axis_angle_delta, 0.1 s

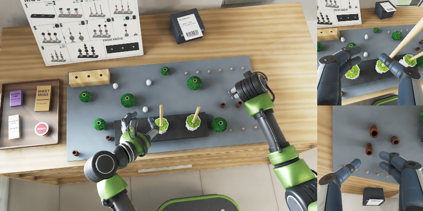R 606 -154 86, 23 11 -97, -44 90 0, 36, tips 0 -27 145, 12 26 147, -12 26 147. L 492 223 205, 78 -21 -58, -26 -97 0, 34, tips 0 26 146, 12 -25 147, -12 -25 146. Camera 230 193 1082, 33 -3 -94, -11 -99 -1

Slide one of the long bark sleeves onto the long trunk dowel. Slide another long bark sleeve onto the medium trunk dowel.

right position: 0.1 0.1 -0.3; rotation: -0.34 0.94 0.00 2.3; gripper: 3.6; thumb: 0.0 0.0 0.0; index: 0.0 -0.1 0.0; middle: 0.0 -0.1 0.0
left position: 0.6 5.9 1.3; rotation: -0.26 -0.66 -0.71 2.8; gripper: 3.6; thumb: 0.0 0.0 0.0; index: 0.0 -0.1 0.0; middle: 0.0 -0.1 0.0
